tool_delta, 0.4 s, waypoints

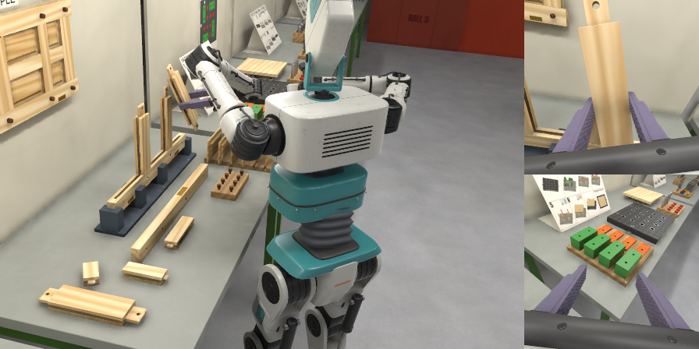R 161 717 2163, -26 50 83, 96 0 30, 82. L -237 651 1858, -93 30 22, 13 -28 95, 52. Base. Camera 939, 3 45 89, 100 -6 0

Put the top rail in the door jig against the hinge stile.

R500500500500500500500 L446581561493530531490 B500500500
